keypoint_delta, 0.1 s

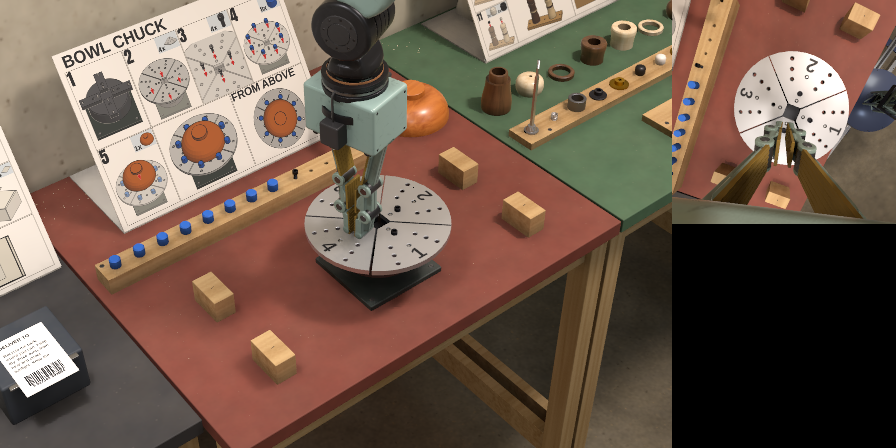R 5 1074 1251, 1 100 0, 79 0 -61, 7. Camera 1192, -2 65 76, 100 3 0

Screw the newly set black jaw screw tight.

R500500500510500501488500500
